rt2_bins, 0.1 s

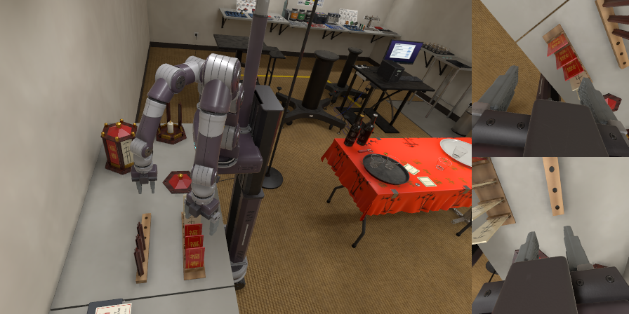R 353 153 247, 0 0 -100, 100 0 0, 41. L 153 420 361, 0 0 -100, 71 -71 0, 94. Base. Camera 232 961 1105, -22 -74 -63, -97 18 13

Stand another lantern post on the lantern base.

0 128 127 128 128 128 128 145 128 127 129 128 128 128 0 129 134 128
